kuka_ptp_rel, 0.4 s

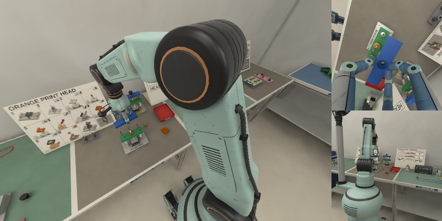R joints -20 15 93 -4 63 22, 456 163 203, 1 0 -100, 100 -1 1, 22, tips 0 -33 147, 10 8 143, -6 9 143. Torso joints 255. Base. Head -31 48. Camera 41 169 652, 57 -34 -74, -52 -86 0

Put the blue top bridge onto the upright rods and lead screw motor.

PTP_REL {A1 0.66, A2 -1.44, A3 2.40, A4 2.94, A5 -0.62, A6 -0.45}
GRIP(6.8)
